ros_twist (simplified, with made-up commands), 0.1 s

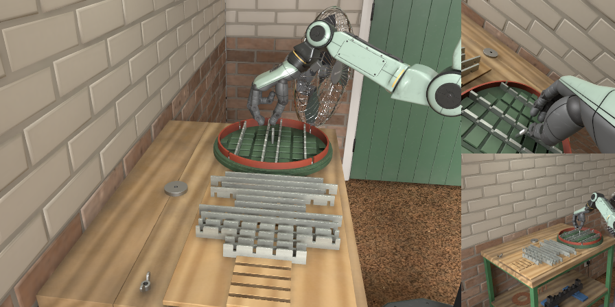R 500 -328 82, 4 2 -100, 95 -30 4, 12, tips 19 41 148, 31 72 149, 8 71 149, -13 48 80. Base. Camera 776 733 514, -14 -88 -44, -99 16 -1

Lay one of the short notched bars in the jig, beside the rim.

twist: {linear: {x: 0.002, y: 0.000, z: 0.004}, angular: {x: 0.00, y: 0.00, z: 0.00}}
gripper: {position: 0.012}
thumb: {thumb_x: 0.000, thumb_y: 0.000, thumb_z: 0.000}
index: {index_x: 0.000, index_y: 0.000, index_z: 0.000}
middle: {middle_x: 0.000, middle_y: 0.000, middle_z: 0.000}
ring: {ring_x: 0.000, ring_y: 0.000, ring_z: 0.000}
cmd_vel: {linear: {x: 0.000, y: 0.000}, angular: {z: 0.00}}
